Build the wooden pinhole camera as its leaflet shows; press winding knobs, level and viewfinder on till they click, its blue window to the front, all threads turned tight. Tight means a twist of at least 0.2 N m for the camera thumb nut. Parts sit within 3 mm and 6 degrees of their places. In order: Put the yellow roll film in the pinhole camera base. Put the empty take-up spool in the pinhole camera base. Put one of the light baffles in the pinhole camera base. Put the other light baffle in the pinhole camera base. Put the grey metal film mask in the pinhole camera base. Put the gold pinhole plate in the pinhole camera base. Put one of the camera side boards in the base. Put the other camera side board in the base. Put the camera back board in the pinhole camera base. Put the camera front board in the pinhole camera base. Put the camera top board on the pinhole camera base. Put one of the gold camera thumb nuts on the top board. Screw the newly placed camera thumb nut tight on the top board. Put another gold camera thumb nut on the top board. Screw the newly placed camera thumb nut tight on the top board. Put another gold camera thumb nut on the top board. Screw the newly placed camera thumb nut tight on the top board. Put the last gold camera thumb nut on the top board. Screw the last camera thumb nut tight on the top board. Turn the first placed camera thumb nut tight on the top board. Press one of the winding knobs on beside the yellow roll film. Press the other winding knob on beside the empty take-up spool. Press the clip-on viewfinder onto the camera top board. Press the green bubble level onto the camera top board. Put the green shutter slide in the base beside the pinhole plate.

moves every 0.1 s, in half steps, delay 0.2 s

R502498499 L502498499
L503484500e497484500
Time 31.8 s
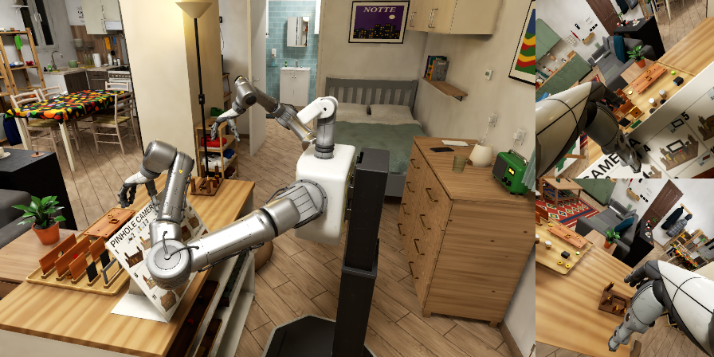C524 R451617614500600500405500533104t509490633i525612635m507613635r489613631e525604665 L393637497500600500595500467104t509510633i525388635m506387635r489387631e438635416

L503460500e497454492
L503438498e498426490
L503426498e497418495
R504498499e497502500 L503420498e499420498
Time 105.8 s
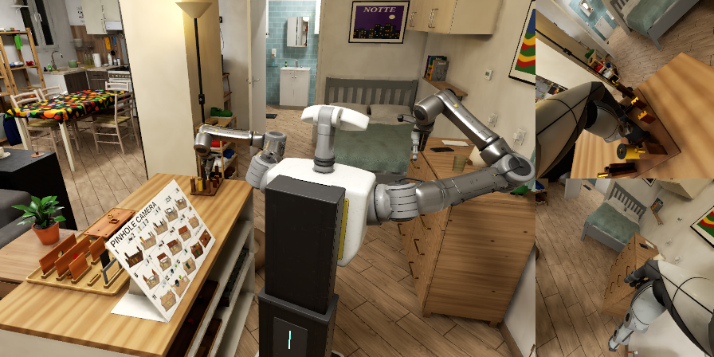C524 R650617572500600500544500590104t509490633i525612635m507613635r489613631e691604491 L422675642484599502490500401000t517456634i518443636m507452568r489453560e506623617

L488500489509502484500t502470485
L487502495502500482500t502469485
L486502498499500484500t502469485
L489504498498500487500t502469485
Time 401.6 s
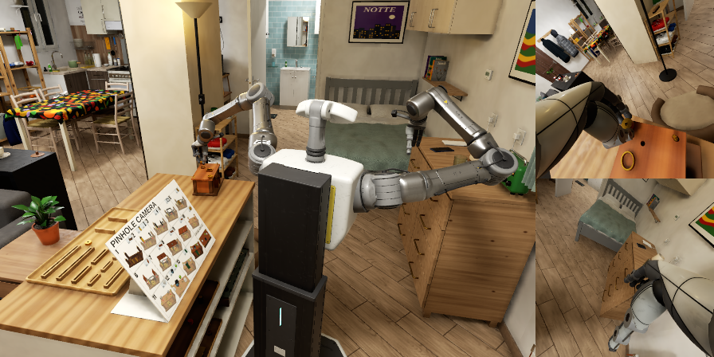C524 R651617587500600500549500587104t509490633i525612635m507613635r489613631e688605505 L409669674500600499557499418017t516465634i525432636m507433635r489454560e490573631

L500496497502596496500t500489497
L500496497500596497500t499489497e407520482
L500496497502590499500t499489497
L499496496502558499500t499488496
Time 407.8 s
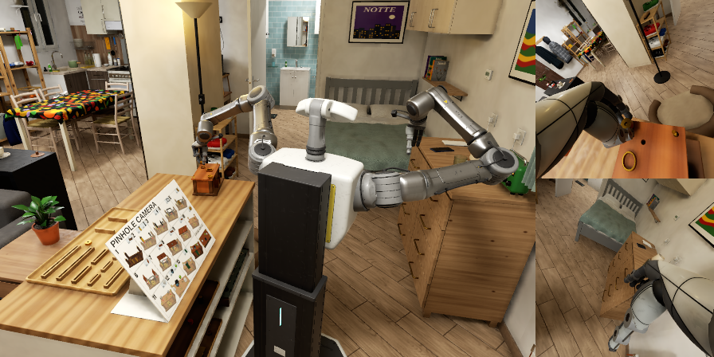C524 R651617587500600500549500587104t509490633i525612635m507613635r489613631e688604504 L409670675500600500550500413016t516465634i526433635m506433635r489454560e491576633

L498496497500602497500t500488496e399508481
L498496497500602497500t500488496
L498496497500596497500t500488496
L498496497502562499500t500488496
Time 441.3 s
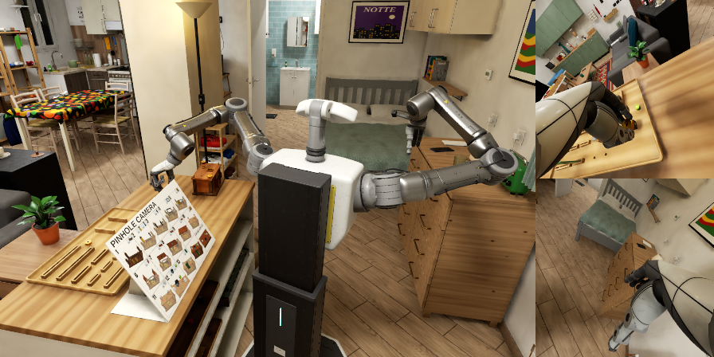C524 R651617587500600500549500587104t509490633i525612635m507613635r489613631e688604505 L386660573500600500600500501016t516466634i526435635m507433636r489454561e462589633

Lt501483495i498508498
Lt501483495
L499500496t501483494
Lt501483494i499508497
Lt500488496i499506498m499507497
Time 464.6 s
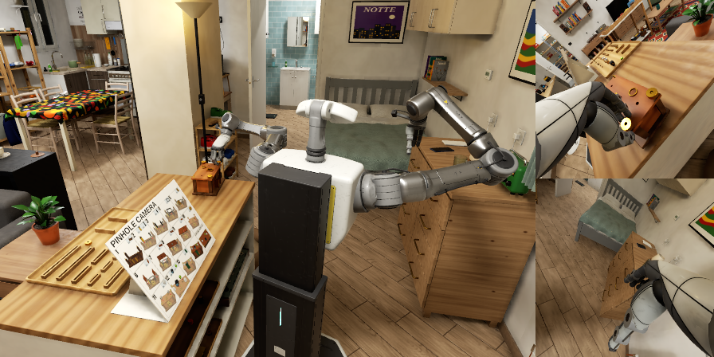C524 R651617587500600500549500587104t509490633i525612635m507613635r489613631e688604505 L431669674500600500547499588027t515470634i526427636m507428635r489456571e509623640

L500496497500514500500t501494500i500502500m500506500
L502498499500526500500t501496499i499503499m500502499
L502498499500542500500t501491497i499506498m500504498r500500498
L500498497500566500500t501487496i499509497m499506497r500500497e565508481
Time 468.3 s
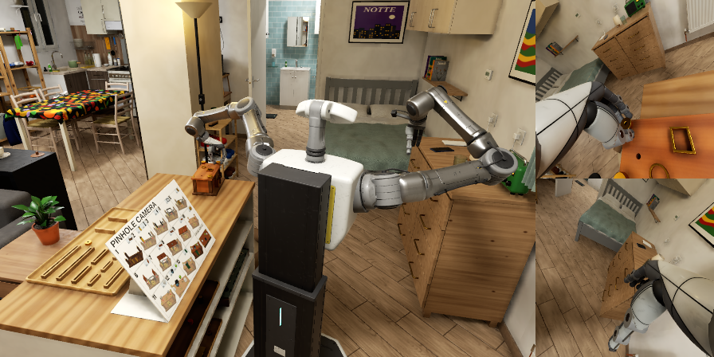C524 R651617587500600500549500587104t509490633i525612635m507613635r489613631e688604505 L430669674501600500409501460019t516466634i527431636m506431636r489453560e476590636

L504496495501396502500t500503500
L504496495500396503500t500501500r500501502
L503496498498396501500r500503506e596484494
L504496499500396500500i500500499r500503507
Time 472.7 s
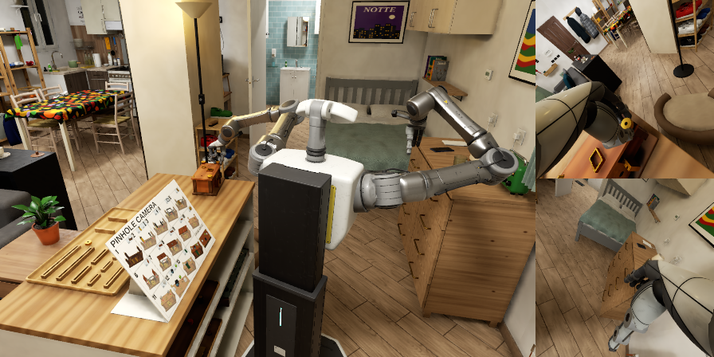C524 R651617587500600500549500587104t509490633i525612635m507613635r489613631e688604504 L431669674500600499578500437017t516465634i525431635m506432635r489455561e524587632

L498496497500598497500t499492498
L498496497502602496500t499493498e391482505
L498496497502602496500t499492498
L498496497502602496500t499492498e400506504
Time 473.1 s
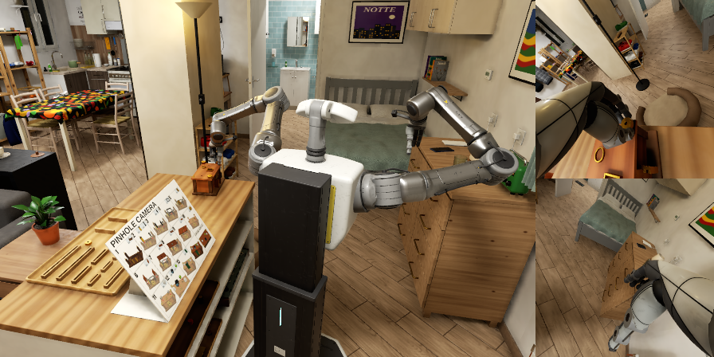C524 R651617587500600500549500587104t509490633i525612635m507613635r489613631e688604504 L431669673499600499527499404017t516464633i525431635m506432635r489453560e505576632

L498498497500602497500t499492498
L498496497500602497500t499492498
L498496497500600497500t498492497e429538506
L498496497500600497500t498492497
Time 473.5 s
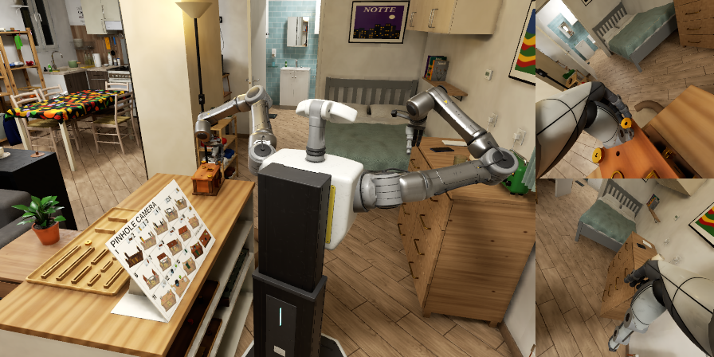C524 R651617587500600500549500587104t509490633i525612635m507613635r489613631e688604504 L431669673499600500457500410017t516465634i525431635m506432635r489453560e486577633

L498496497500594497500t498492497
L498496497499562498500t498493498
Lt498492498
L499496496500504500500t498493498
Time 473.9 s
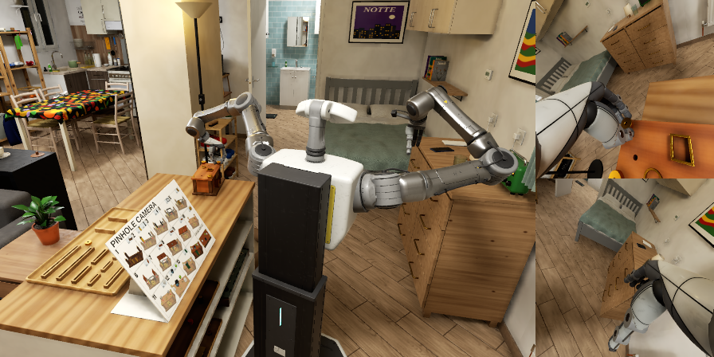C524 R650617587500600500549500587104t509490633i525612635m507613635r489613631e688604504 L430669674500600500409500458017t516465633i525431635m506432635r489453560e474585635

Lt498493498
Lt498493498
Lt498494499i499504499m500505499
L499496496500498500500t499498500i500501500m500502500
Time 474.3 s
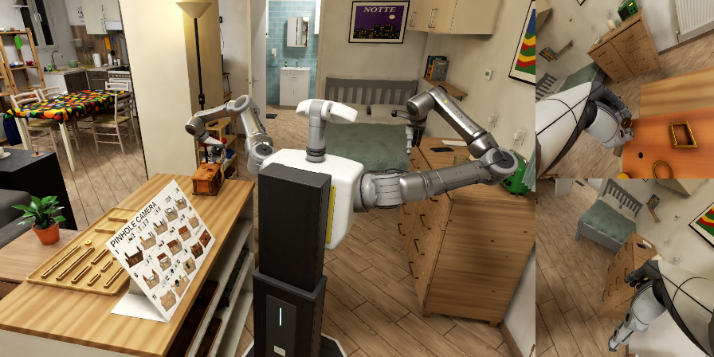C524 R651617587500600500549500587104t509490633i525612635m507613635r489613631e688604504 L430669674500600500405500469017t516465633i525431635m506432635r489453560e473587635

L499496496500494500500t500501500i500499500m500499500
L500498497500488500500
L500498497500476500500t500501499m500499499e508486497
L502498496500444500500t500501500i500499500
L502498496500414500500t500502500i500498500m500499500
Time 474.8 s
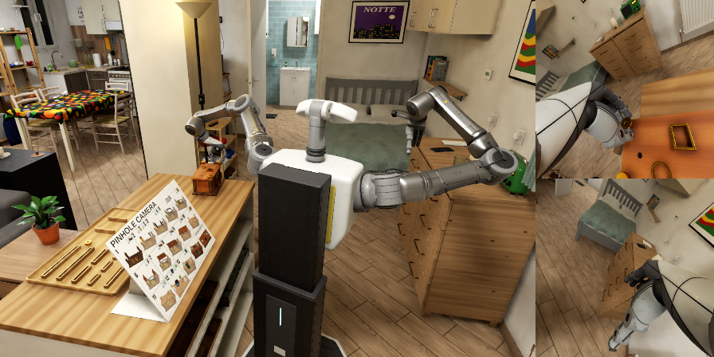C524 R651617587500600500549500587104t509490633i525612635m507613635r489613631e688604505 L430669674500600500406500465020t516466634i526430635m506430635r489453560e473587635

L502496496500398500500e558456492
L502494496500396500500m500499500
L504494495500396500500t500502500m500499500r500502505
L503496498500394500500t500503500r500503507e594480495
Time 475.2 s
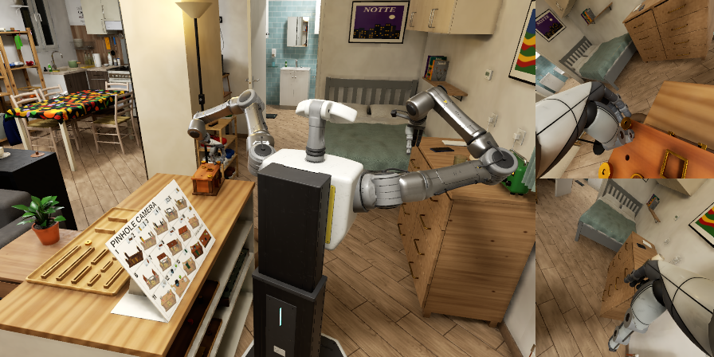C524 R650617587500600500549500587104t509490633i525612635m507613635r489613631e688604505 L430670674500600500437500423023t516467634i526428635m506429635r489453560e480579633

L503498498501394502500r500503507
L503498498500396503500r500501505
L503498498498398501500r500500504e614524496
L504498499498402501500t500501501
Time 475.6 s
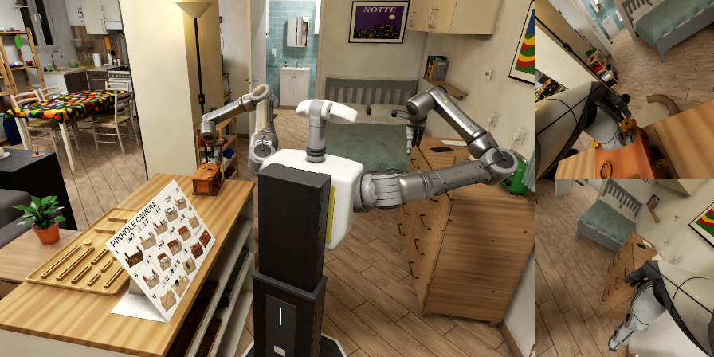C524 R651617587500600500549500587104t509490633i525612635m507613635r489613631e688604505 L431669673501600500506500400026t515470633i526428635m506428635r489457567e497575632

L502498499500410503500
L501498502500420503500
L501500502500426503500
L501502502500426503500m501499500
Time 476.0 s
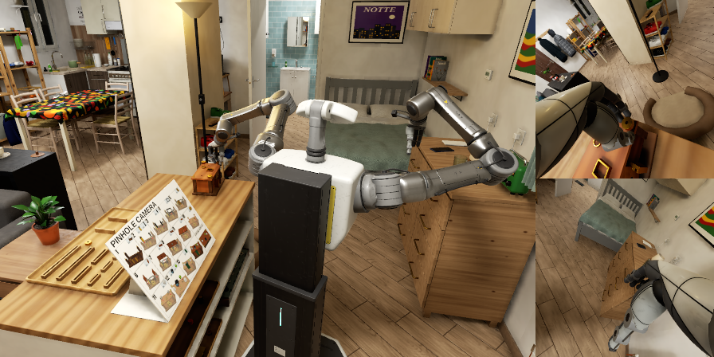C524 R651617587500600500549500587104t509490633i525612635m507613635r489613631e688604505 L431669673502600500569499427027t515471634i526428635m506428635r489457571e518581631

L501502502498420501500
L501502502497412500500e526630506
L498502501496404501500
L498502501497398502500e467586518
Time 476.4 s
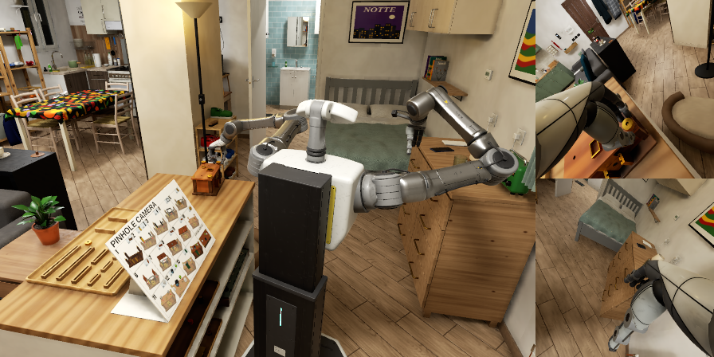C524 R651617587500600500549500587104t509490633i525612635m507613635r489613631e688604505 L431669674501600501596499473028t515471634i526428635m507428635r489457571e532604632

L497502500498396501500
L497500500497394500500e419530527
L496500498496394498500
L496498498497400500500e396492529
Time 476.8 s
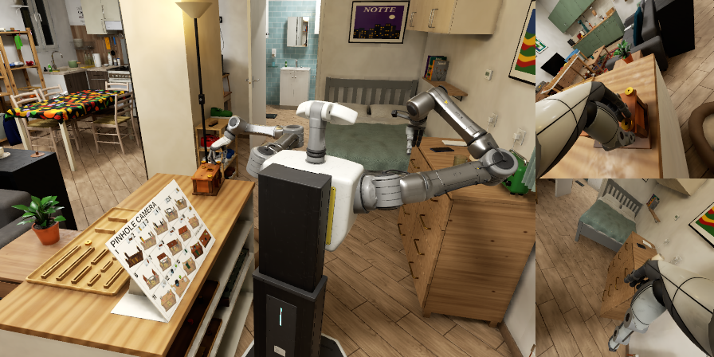C524 R651617587500600500549500587104t509490633i525612635m507613635r489613631e688605505 L432669674500600501591499541028t515471634i526428635m507427635r489457571e527621635

L498500497499436498500
L499496498499474498500
hold
hold
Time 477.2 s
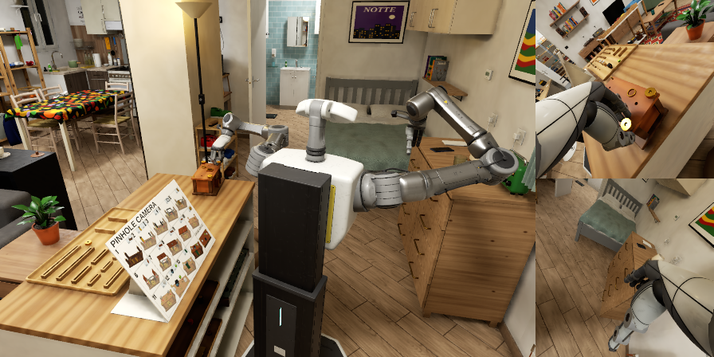C524 R650617587500600500549500587104t509490633i525612635m507613635r489613631e688604504 L431669674499600500548500588028t515471634i526428635m507427635r489457571e511622640

hold
hold
L500498497500502497500t501496500i500503500m500503500
L500498497500504497500t501494500i500506500m500507500
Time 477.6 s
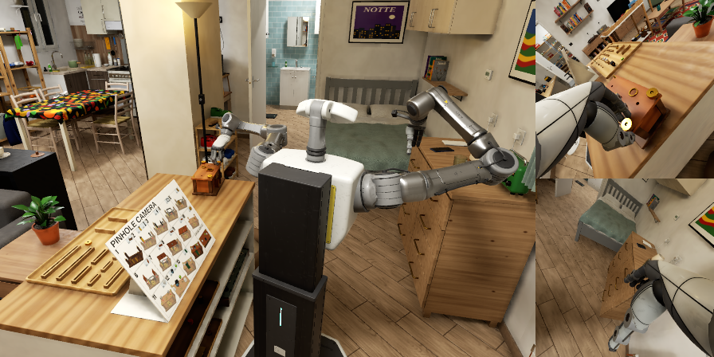C524 R651617587500600500549500587104t509490633i525612635m507613635r489613631e688604504 L431669674500600500546500589028t515471634i526428635m507427635r489457571e509621640

L500498497500508500500i500509500m500509500
L500498497500514500500t501495500i500505500m499500500
L500498497500526500500t500497499i500500499m499501499
L500500497500542500500t501492497i499501498m499503498r500500499
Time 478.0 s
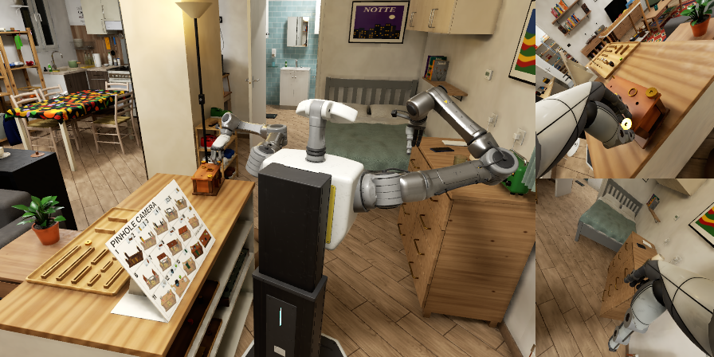C524 R651617587500600500549500587104t509490633i525612635m507613635r489613631e688604504 L431669674501600500549500587019t516467635i526433636m507432636r489457571e510621640

L500500497501566502500t501487496i499504498m500506498r500500497e568508482
L502498496503586500500t501487496i499506499m500507498
L504496495501598502500t501488497r500500497e580486476
L501496494501600502500t501488497r500500497
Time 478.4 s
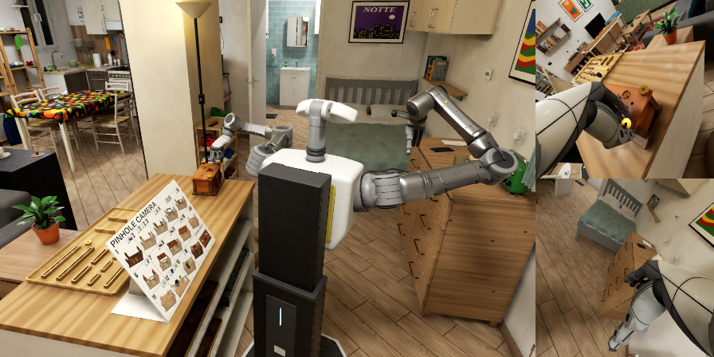C524 R651617587500600500549500587104t509490633i525612635m507613635r489613631e688604505 L431669674501600500572499569017t516466634i526433635m506432635r489456570e518622638

L501498494501600502500t500489497r500500497
L501498494501598502500t500488496r500500497e530422484
L500498493502592503500t500488496r500499497
L500498493502584503500t500489497r500499497e474372491
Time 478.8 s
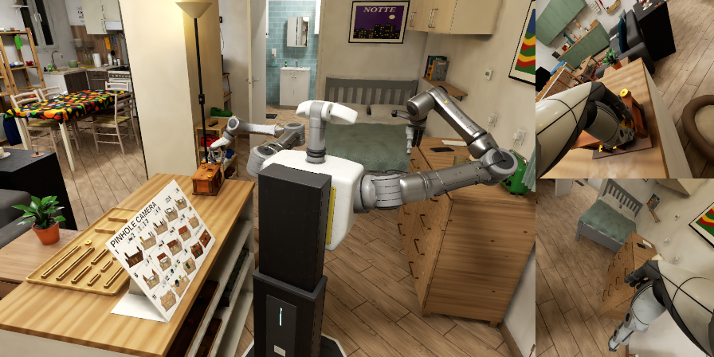C524 R651617587500600500549500587104t509490633i525612635m507613635r489613631e688605505 L431669674502600500600498507017t516465634i526433635m507432635r489456566e531616634

L498498494501578502500t500489497m500507497
L498498494500572500500t500489497r500499498
L498498494500572500500t500489497
L498498494502576499500t500489497r500499499
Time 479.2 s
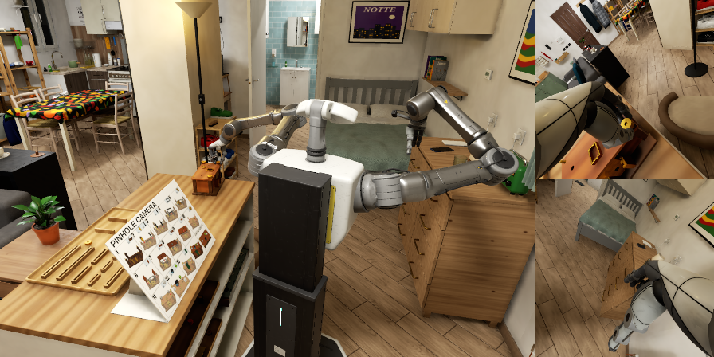C524 R651617587500600500549500587104t509490633i525612635m507613635r489613631e688604505 L431669674500600500586500449017t516465634i526433635m507432636r489455562e527591632

L498498494500586497500t500489497r499499499
L497498495500594497500t500490497e392464500
L495498496502600499500t499490497
L497498495503600498500t499490497e393494501
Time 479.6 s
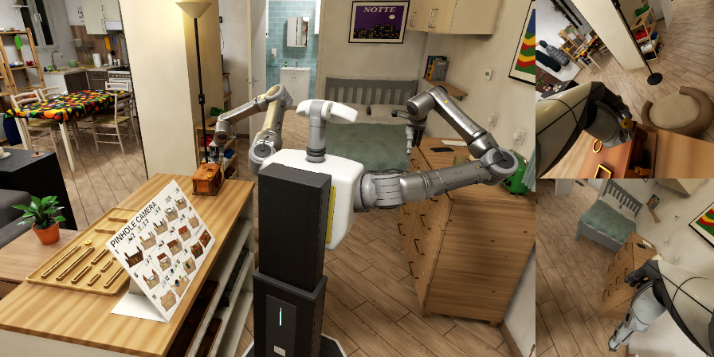C524 R651617587500600500549500587104t509490633i525612635m507613635r489613631e688604504 L431669673500600499547500412017t516465634i526433636m507431635r489454560e508573630

L495498496502600499500t499489497
L495498496500600497500t499489497e407520504
L495498496500602497500t499489497i499506498
L495498496500594497500t499489497
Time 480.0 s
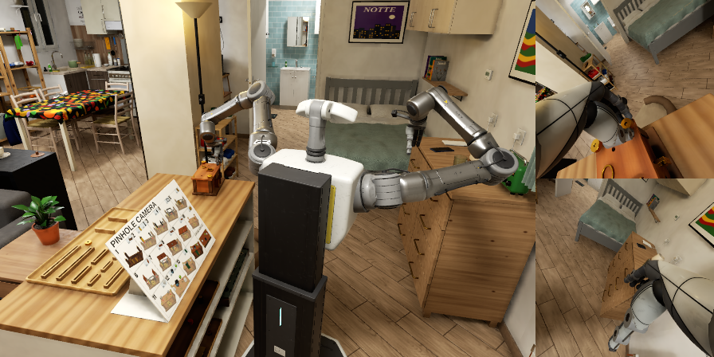C524 R651617587500600500549500587104t509490633i525612635m507613635r489613631e688604504 L431669673499600500480500402017t516465634i526433635m507432635r488454560e488571630

L495496496502562499500t499489497
Lt499490497
Lt499490497
Lt499490497
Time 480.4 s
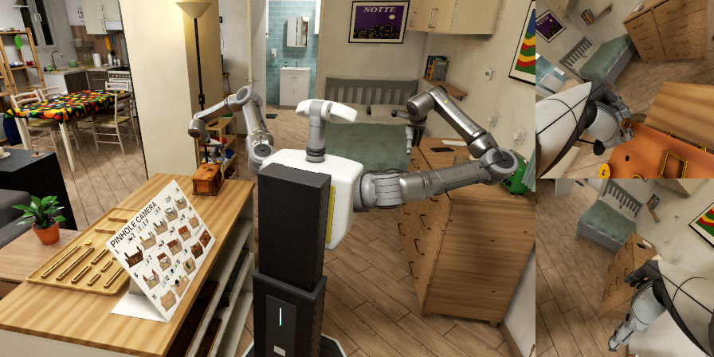C524 R651617587500600500549500587104t509490633i525612635m507613635r489613631e688604504 L430669674500600500428500431017t516465634i526433635m507431635r488454560e476577632

Lt499492498i499505499m500506498
L499498496t500497499i500502499m500502499
L499498496500496500500t500501500i500499500m500499500
L499498498500486500500
L499498498497474500500t500501500i500499500e513490498
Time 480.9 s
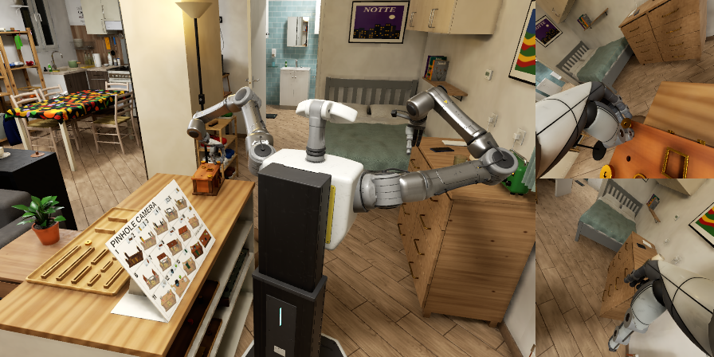C524 R651617587500600500549500587104t509490633i525612635m507613635r489613631e688604505 L430669674501600501426501432017t516465634i526432635m507431636r488454560e475577632

L502498499499446498500t500501500m500499500
L502498499500416500500t499503500i500497500m500497500
L502496496501398502500t499503500i500497500e583472496
L504496495498394501500m500499500
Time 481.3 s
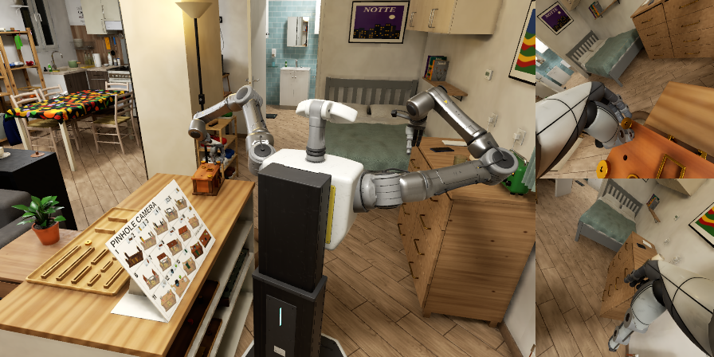C524 R650617587500600500549500587104t509490633i525612635m507613635r489613631e688604505 L430670674501600500441501419020t516467634i526430636m507429636r488454560e477575631

L504496495498396501500t500502500r500502504e604494498
L503496498498396501500i499500500r501503507
L503498498500400503500r501503507e612522500
L503498500500404503500t500501500r500501506
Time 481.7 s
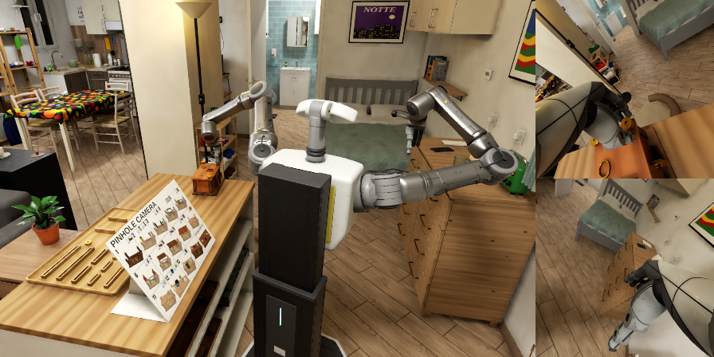C524 R651617587500600500549500587104t509490633i525612635m507613635r489613631e688604505 L430669673501600500510499401026t515470634i526428636m507427636r488454561e495571630

L503498500500414503500r500500504
L501498502500424503500r500499503
L501500502500430503500
L501500502498428501500
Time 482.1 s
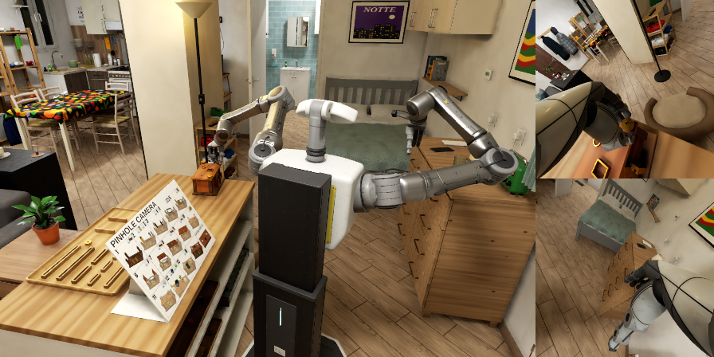C524 R651617587500600500549500587104t509490633i525612635m507613635r489613631e688604505 L431669673502600500570499429027t515471634i525428635m507427636r489457570e516578631

L500502500498420501500
L500502500497412502500
L500502500497404502500e501622512
L497502500497398500500
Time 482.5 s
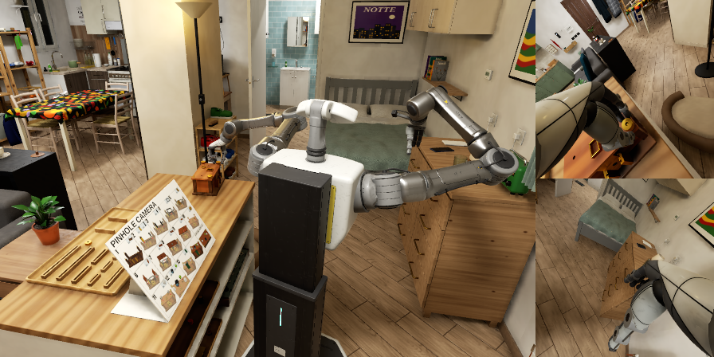C524 R651617587500600500549500587104t509490633i525612635m507613635r489613631e688604505 L431669674502600501596499473027t515471634i525428635m507427636r489456571e531602633

L497502500497396500500e440550525
L497502500497394500500
L497498500497394500500e405508528
L496496498497402500500
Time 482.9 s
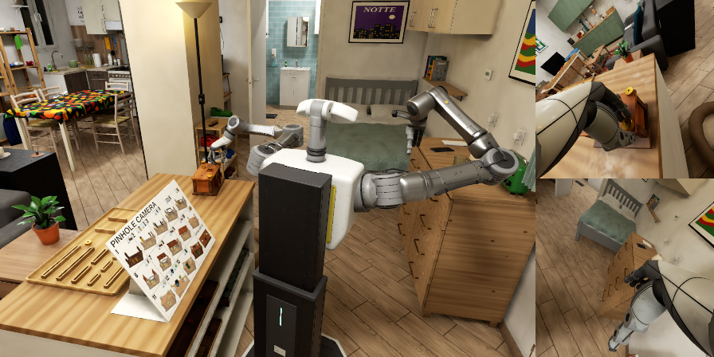C524 R651617587500600500549500587104t509490633i525612635m507613635r489613631e688604504 L431669674501600501591499542027t515471634i525428635m507427636r489456571e527620636

L495498496499436498500
hold
hold
hold
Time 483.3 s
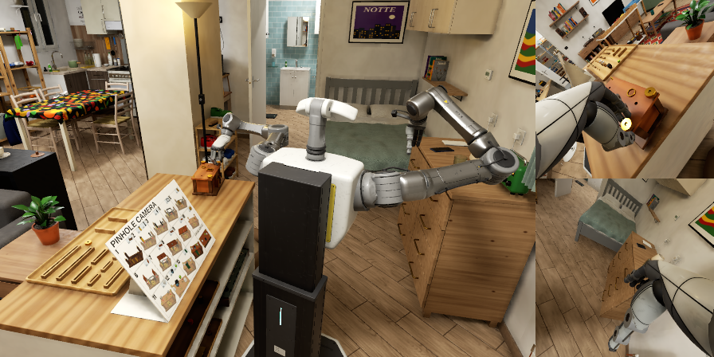C524 R651617587500600500549500587104t509490633i525612635m507613635r489613631e688604504 L431669674499600500548500588027t515471634i525428635m507427636r489456571e510621640

L502498496499500498500
L500498497
Lt500497500i500504500m500504500
L499498498500504500500t501494501i500507500m500506500
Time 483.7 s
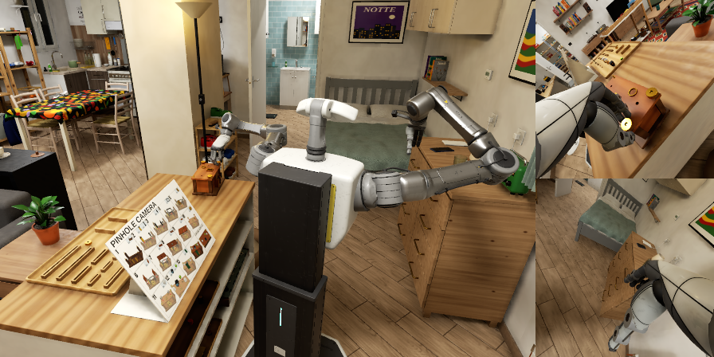C524 R651617587500600500549500587104t509490633i525612635m507613635r489613631e688604504 L431669674500600500546500589027t515471634i525428635m507427636r489456571e509621640

L500498497500508500500t501491501i500505500m500506500
L500498497500510500500t501496500i500501500m500506500
L500498497502518499500i500503499m500503499
L500498497502532499500t501492497i499506498m500504497r500500498
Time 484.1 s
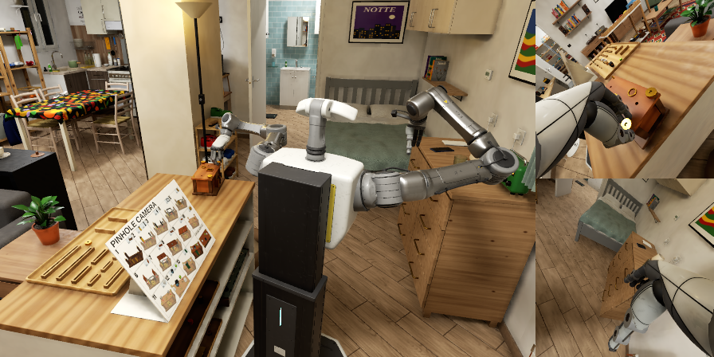C524 R651617587500600500549500587104t509490633i525612635m507613635r489613631e688604504 L431669674500600500549500587019t516467635i526432636m507432636r489456571e510621640

L500498497500554500500t501490497i499506498m500505497r500500497e556506486
L503498498501576502500t501489497r500500497
L503498498501592502500t501488497i499506499m500506498r500500497e584498473
L502498496501600502500t501487496i499507498r500500497
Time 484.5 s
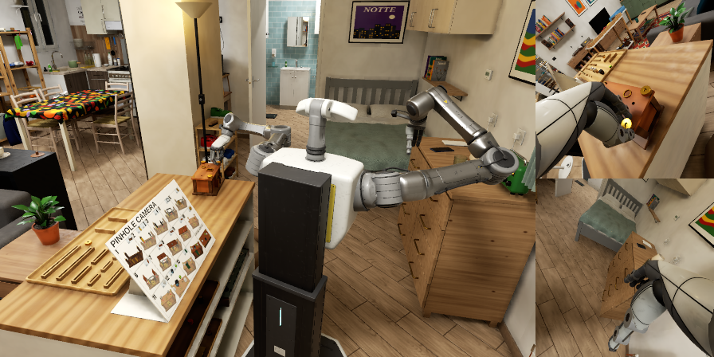C524 R651617587500600500549500587104t509490633i525612635m507613635r489613631e688604504 L431669674501600500567499574017t516466635i526433635m507433635r489456569e516622639

L502496496501600502500t501488496r500500497e563460478
L502498496501600502500t501488496r500499497
L501496494501596502500t501488496m499507497r500499497e518406487
L501496494501588502500t501488496r500499497
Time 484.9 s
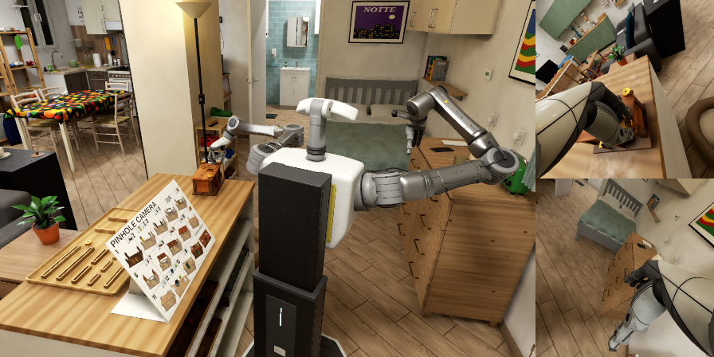C524 R651617587500600500549500587104t509490633i525612635m507613635r489613631e688604504 L431669674502600500599498516016t516465634i526433636m507432636r489456565e530618634

L501496494501580502500t501489497m500507497r500499497e461368493
L499496496503574500500t500488497
L498496494502572499500t500489497r500499499
L498496494502574499500t500488496
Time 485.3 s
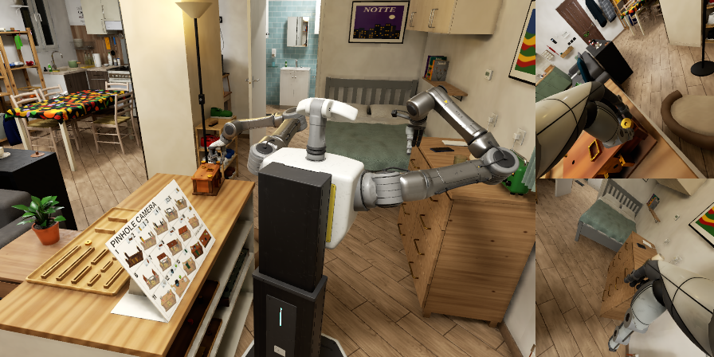C524 R651617587500600500549500587104t509490633i525612635m507613635r489613631e688604504 L431669674501600499589499455016t516465634i526433635m506433635r489455561e529595632

L499496496502580499500t500488496
L498496497502590499500t500488496
L497496495502598499500t500488497e397478503
L497496495502600496500t500488497
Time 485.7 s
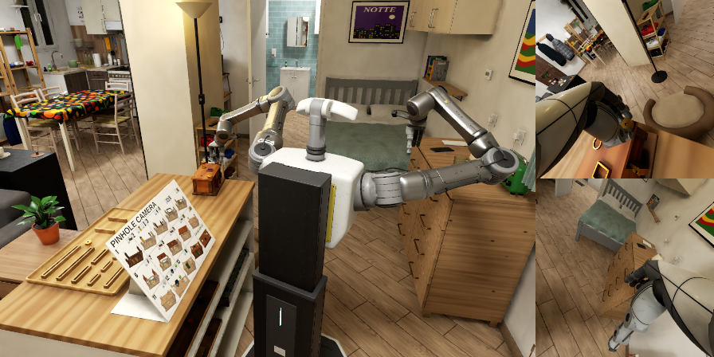C524 R651617587500600500549500587104t509490633i525612635m507613635r489613631e688604504 L431670673500600499554499416016t516465634i526433635m507433635r489454560e511575631

L495496496502600496500t500488497e397502503
L495496496500600497500t500488496
L495496496502600499500t500488496e415524503
L496496498502600499500t500489497
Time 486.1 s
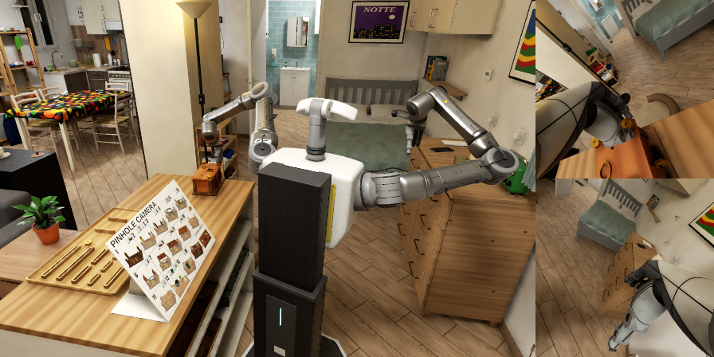C524 R651617587500600500549500587104t509490633i525612635m507613635r489613631e688604504 L431669673500600500488500401016t516465634i526433635m507433635r489454560e491572632

L497496495500580497500t500489497
L497496495500542497500t500489497
Lt500489497
Lt500489497
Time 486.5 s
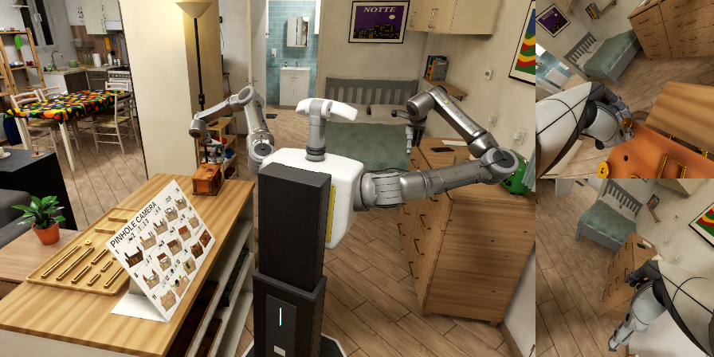C524 R650617587500600500549500587104t509490633i525612635m507613635r489613631e688604504 L430670674500600500430500429016t516465634i526433635m507432635r489454560e477578633

L499496496500500500500t500489497
Lt500494498i499504499m500504499
L499496496500498500500t500500499i500500501m500501500
L499496496500490500500t500501500i500499500m500499500
L500496497500482500500
